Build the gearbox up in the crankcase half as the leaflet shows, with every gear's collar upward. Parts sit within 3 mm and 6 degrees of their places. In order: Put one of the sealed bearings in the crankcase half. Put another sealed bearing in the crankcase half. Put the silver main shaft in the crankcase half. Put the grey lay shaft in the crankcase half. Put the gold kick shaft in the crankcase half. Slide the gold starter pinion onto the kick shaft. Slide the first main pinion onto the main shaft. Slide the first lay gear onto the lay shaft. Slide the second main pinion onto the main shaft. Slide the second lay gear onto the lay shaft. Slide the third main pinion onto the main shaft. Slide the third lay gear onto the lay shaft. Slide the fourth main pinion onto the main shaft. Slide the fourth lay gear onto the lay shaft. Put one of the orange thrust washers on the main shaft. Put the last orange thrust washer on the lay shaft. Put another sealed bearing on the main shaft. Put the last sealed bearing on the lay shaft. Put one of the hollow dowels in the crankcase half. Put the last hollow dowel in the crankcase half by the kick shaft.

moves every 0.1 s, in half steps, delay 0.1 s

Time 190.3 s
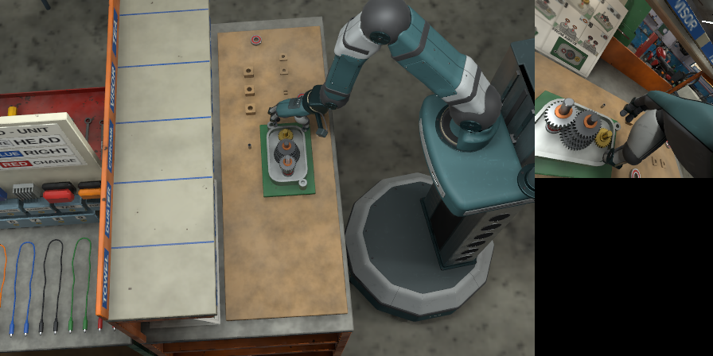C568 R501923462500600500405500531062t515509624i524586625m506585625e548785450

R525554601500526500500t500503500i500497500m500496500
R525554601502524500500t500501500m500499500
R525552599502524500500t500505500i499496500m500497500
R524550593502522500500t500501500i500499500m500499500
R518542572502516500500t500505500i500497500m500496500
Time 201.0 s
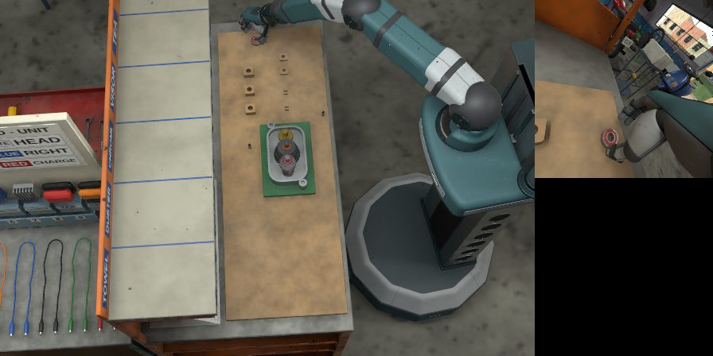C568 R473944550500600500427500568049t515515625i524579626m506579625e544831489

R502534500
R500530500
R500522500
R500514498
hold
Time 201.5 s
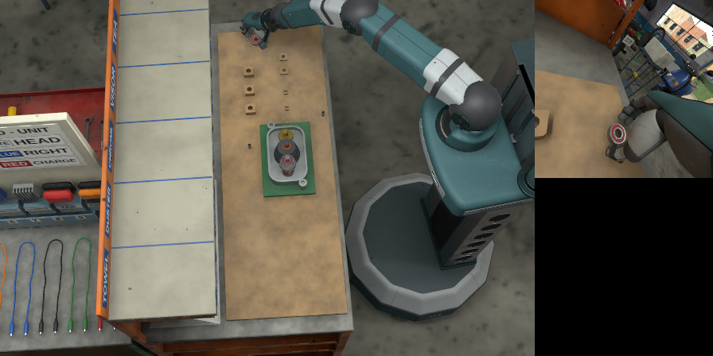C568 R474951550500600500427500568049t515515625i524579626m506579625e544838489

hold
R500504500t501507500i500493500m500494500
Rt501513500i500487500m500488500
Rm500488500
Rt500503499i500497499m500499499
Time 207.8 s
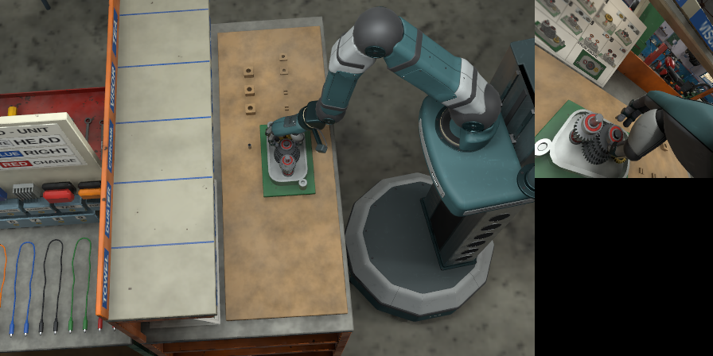C568 R497923447500600500402500518036t515521624i524572625m507572626e546785442

R537494553500516500500t500504500i500495500
R550520569500522500500t500502499i499498499m500498499
R556542577500524498500t500507498i499496499m500496498
R556552579500524498500t500502500i500499500m500499500
R556556579500526500500t500504500i500497500m500497500
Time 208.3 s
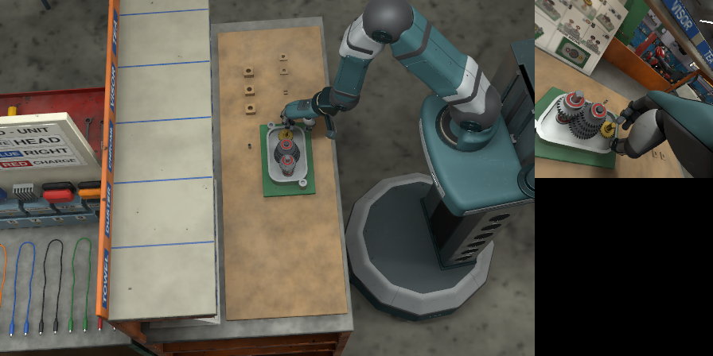C568 R507923460500600500405500532025t516527624i524567625m507566625e549784450

R556554579502526500500t500506499i500496500m500497500
R556554579502526500500t500498500i500501500m500501500
R554552573502524500500
R541544555502518500500
R527532535500512500500t500498501
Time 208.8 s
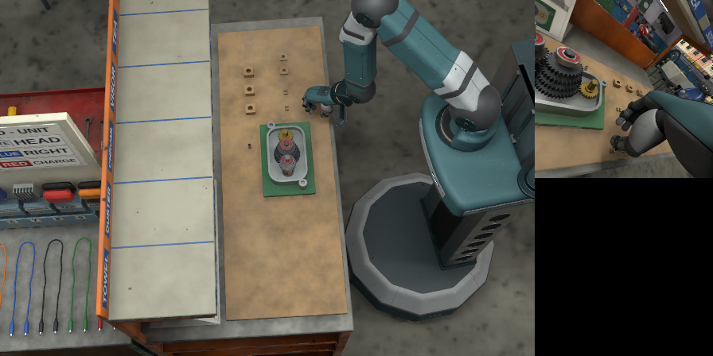C568 R521937478500600500415500552021t515530623i524565625m507565625e546796468

R513516520
hold
R502500504
R502500502500500500500
hold
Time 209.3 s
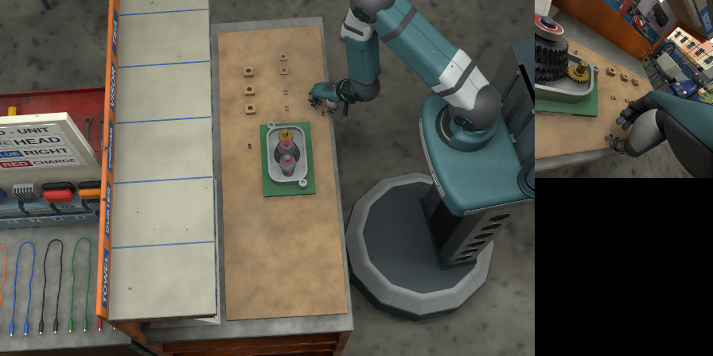C568 R525942483500600500418500557024t515528624i524566625m507566625e546801473

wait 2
R500516500
R502530498
R500536498
R500532500
R500522500
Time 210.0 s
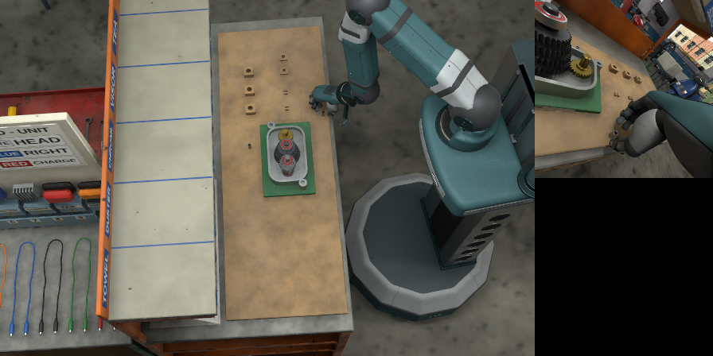C568 R525946483500600500418500557024t515528624i524566625m507566625e544806474

R500512500
R500506500
hold
hold
Rt500506500i500496500m500495500
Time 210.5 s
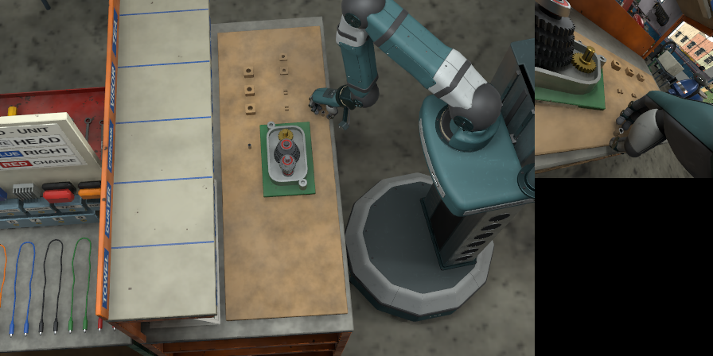C568 R525950483500600500418500557024t515528624i524566625m507566625e542809475

hold
hold
Rt500505500i500496500m500495500
Rt500504500i500496500m500495500
Rt500504500i500496500m500495500
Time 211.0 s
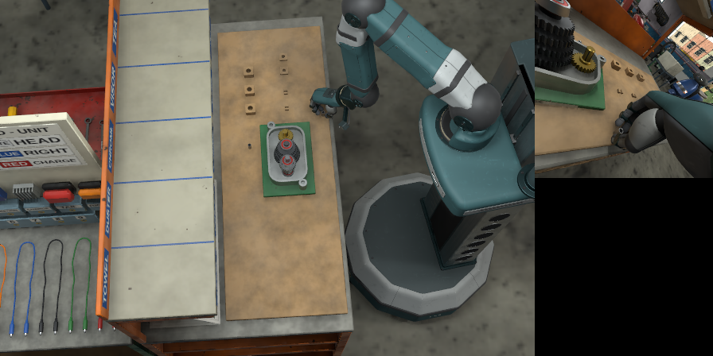C568 R525950483500600500418500557011t515534625i524561625m507560625e542809475

Rt500505500i500496500m500495500
Rt500505500i500496500m500495500
Rt499500500i500496500m499500500
Rt500502499i500499500m500499499
R500498500t500507497i499499499m500498498
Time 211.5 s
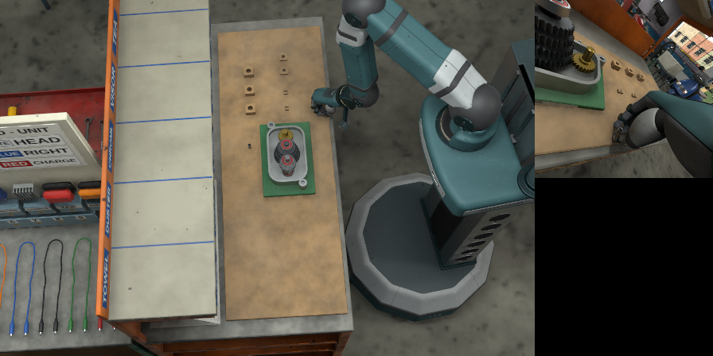C568 R525950483500600500418500557004t515537625i524557626m506555626e542809475

R500492500t501506498m500498499
R500486500
R500470494500498500500t500503499i500497499
R498454482500494500500
R489448454500486500500
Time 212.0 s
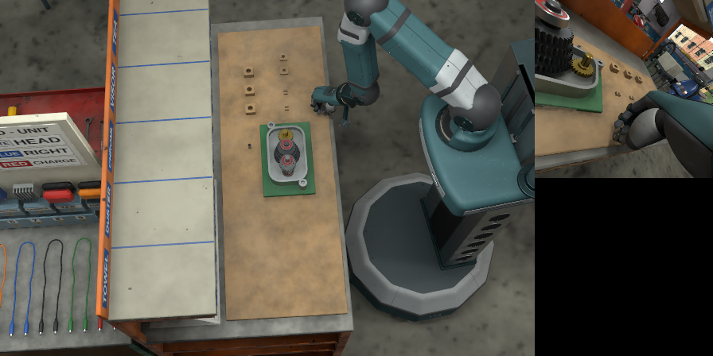C568 R525945482500600500417500556002t516539624i524558625m506555625e543806474

R480450424500478500500
R474454405500470500500
R471454395500468500500
R471456391498466500500t500504499m500498499
R471456389498466500500t500505499
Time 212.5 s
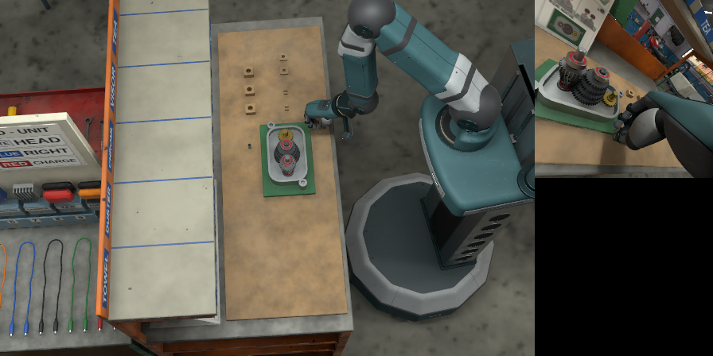C568 R519933462500600501407500537002t516539624i524557625m506554625e544793458

R471456387498466500500
R471458389498466500500
R473464393498468500500i499497499
R476476403498470500500
R478508419498476500500
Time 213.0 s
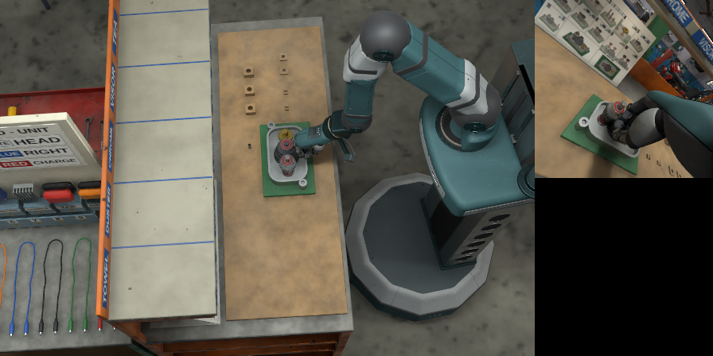C568 R512923436500600501400500508001t515540624i524557625m506554625e548782438

R482540438498484500500
R489554460498490500500
R495548476
R500528488t500503499m500498500
R500510494500498502500
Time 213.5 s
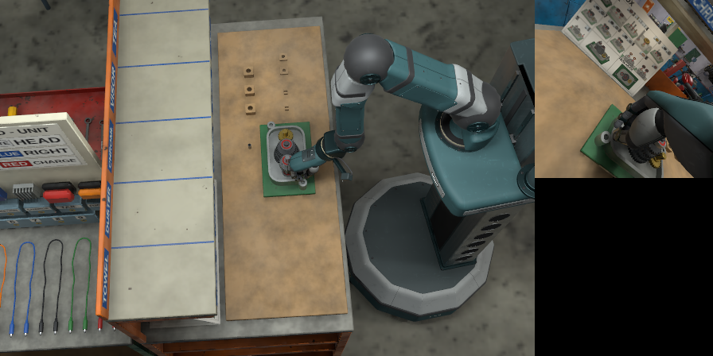C568 R509932425501600500400501497001t515540624i524557625m506554625e541790429

hold
R500500500500500500500
hold
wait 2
R500512500
R500524502
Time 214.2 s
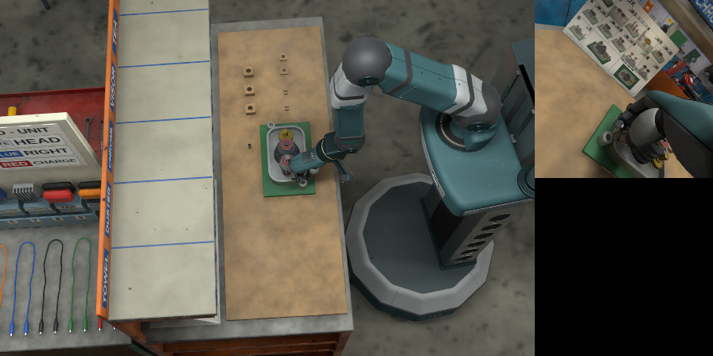C568 R509932424500600500400500497002t515539624i524557625m506554625e539791429

R500528502
R500522502
R502516500
R500510500
R500506500
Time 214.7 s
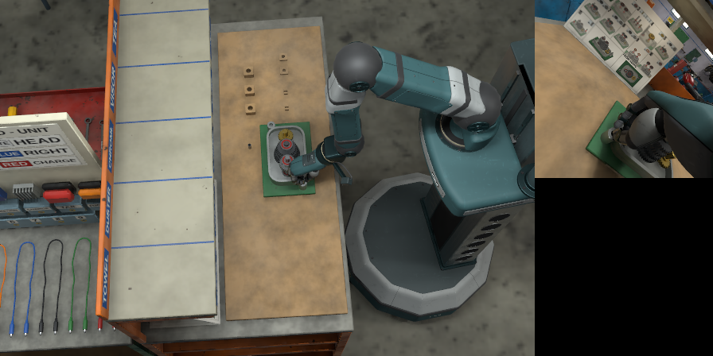C568 R509938424500600500400500497002t515539624i524557625m506554625e535797429

R500506500
R500506500
hold
R500502500
hold
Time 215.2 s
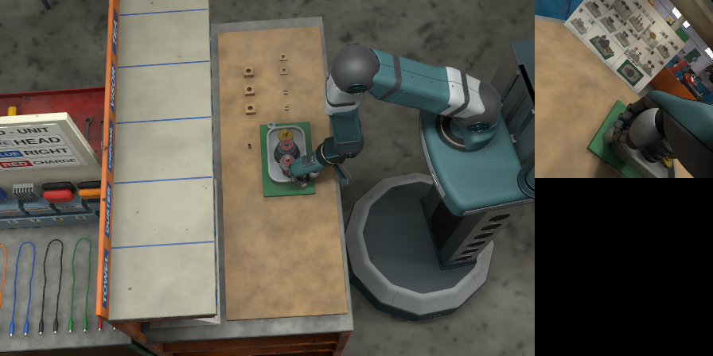C568 R509939424500600500400500497002t515539624i524557625m506554625e534798429

hold
hold
R500502500
R500504500t501503499i499499500m500499500
R500504500t500501500i500499500
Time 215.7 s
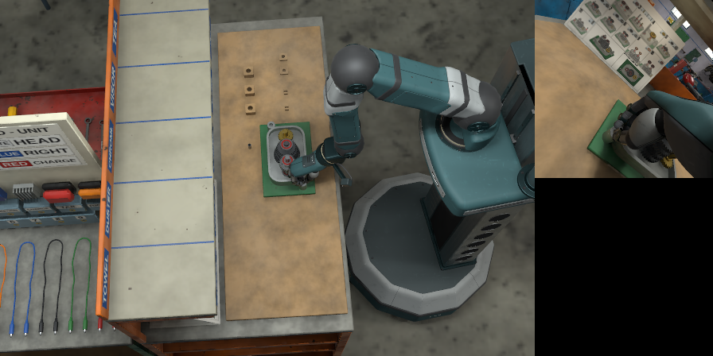C568 R509940424500600500400500497002t515539624i524557625m506554625e534799429

Rt500499500i500501500m500501500
Rt500497500i500503500m500503500
Rt500495500i500505500m500506500
Rt500493500i500507500m500509500
Rt500495500i500503500m500506500
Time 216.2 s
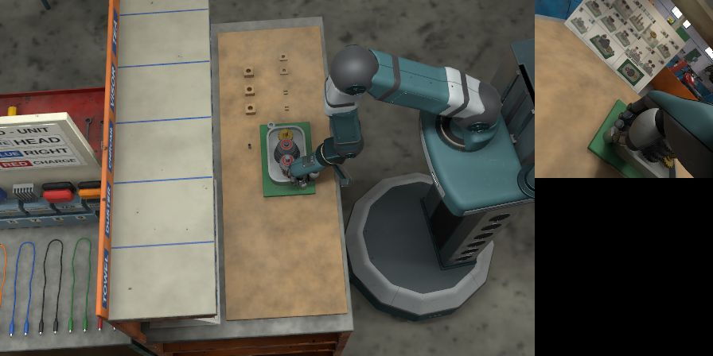C568 R509940424500600500400500497007t515536625i524560625m506557625e534799429

Rt500498500i500499500m500503500
Ri500498500
hold
hold
R500482500t500495500i500504500m500504500
